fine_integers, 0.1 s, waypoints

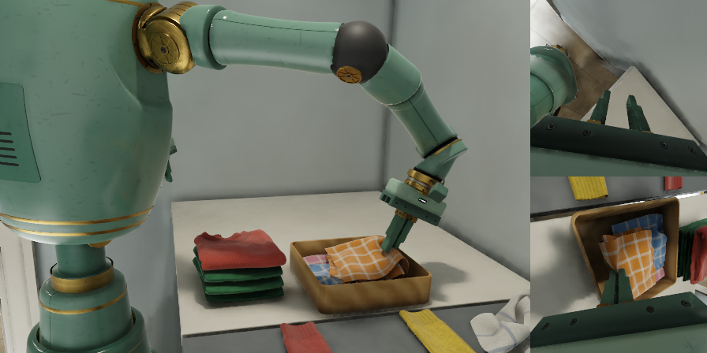R 226 -592 874, -28 33 -90, -59 68 43, 3. L 374 88 887, 31 0 -95, 91 -30 29, 30. Base. Camera -654 -786 1222, 86 46 -24, 47 -88 1
22597,-59202,87395,10160,-27428,-6246,308,37424,8790,88713,23663,17409,3729,2977,0,0,0

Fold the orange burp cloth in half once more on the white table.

23253,-59336,87983,10075,-27314,-6231,449,37440,8801,88705,23604,17386,3711,2977,1,2,0
